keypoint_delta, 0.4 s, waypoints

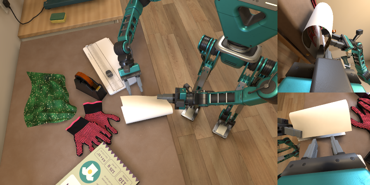R -93 847 535, 21 78 -59, -95 0 -33, 45. L 19 884 510, -100 0 9, 4 -91 42, 6. Camera 907, -8 85 52, 100 9 0

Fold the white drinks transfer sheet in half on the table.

R510444439525539581432540549 L500501500499506498500495503
